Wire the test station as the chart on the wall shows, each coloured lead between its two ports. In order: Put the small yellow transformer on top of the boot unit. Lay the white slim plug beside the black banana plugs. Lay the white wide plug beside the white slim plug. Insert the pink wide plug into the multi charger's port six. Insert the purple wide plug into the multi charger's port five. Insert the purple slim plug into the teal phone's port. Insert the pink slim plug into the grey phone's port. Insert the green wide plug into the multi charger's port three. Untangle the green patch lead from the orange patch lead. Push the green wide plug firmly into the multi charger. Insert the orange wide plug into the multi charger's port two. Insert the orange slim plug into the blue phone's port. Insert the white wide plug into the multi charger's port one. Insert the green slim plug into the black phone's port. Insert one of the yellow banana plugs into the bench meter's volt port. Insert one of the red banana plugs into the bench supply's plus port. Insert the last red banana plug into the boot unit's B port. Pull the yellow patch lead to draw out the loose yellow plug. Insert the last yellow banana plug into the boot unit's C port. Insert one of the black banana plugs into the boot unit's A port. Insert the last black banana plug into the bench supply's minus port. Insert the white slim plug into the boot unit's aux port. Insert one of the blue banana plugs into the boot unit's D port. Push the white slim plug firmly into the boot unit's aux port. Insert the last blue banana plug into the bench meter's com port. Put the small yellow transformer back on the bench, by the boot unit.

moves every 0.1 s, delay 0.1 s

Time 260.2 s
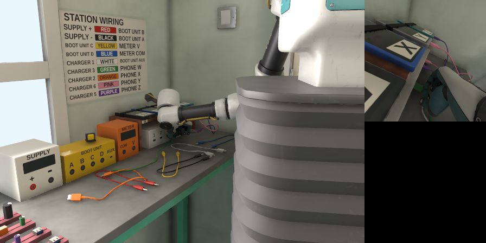C513 R491585540483596524556490582000t518537606i519553608m506544573r490540565l479539558e556532471

R493498503500503500500m500500498l500500498
R491498504501503500500t501506497i501493496r500501499
R490498505501503501500t502507497i502492496m500500499r500501499
R490497504t502507496i502491495m500500499r500501499
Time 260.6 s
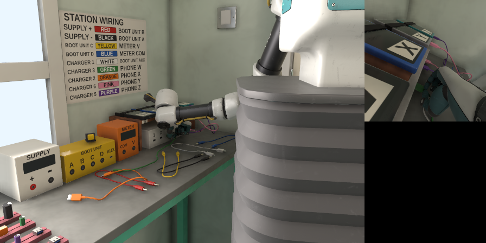C513 R491586540485596524559489580000t516537606i519553608m506544570r490541563l478540556e553532470

hold
Rt501509496i500490494m500500499r500500499l501501499
hold
Rt503510495i502489494m500500499r500500499
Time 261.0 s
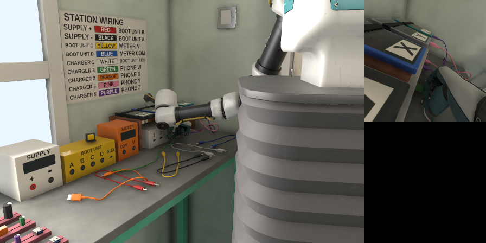C513 R491586540485596525560489579000t516537606i519553608m506544569r490541562l479540556e552532470

R493496502t503508495i502491494
R497496500t502501498i500499497m500500502r500499502l500500501
R499496498t502494500i499509499r500498503l500498503
R499496498500500500500t502491502i499512500r500498503
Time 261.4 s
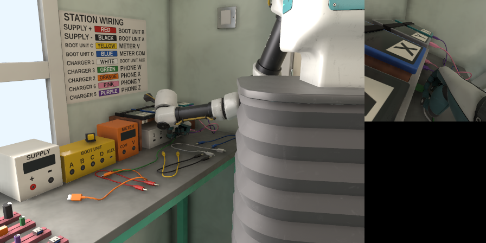C513 R490586540484596525560490579000t516538605i519554607m507544570r490541562l479540556e553532470

R500493498t501489504i499512501m500500502r500500502l500499503
R501488499t501492502i499507501m500500502r500500502
R506483494500499500500t500498499i500501500m500500503r500501501
R510479487500498500500t500501499i500499500
